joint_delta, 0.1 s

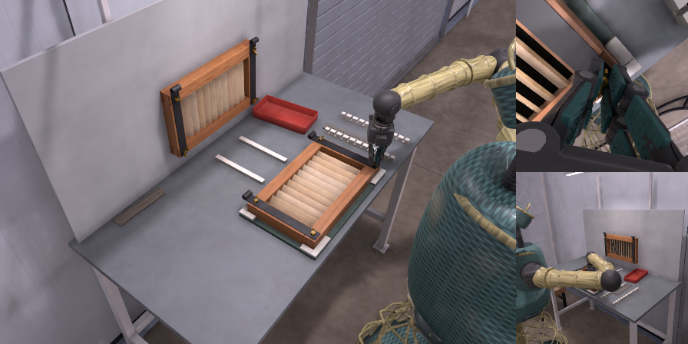R joints 98 58 84 137 -86 -88 -53, 505 -184 77, -1 0 -100, -76 -65 1, 10. Torso joints 599. Base. Camera -107 896 1127, 55 -48 -69, -66 -75 0

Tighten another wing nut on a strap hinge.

R494501504500497499560500
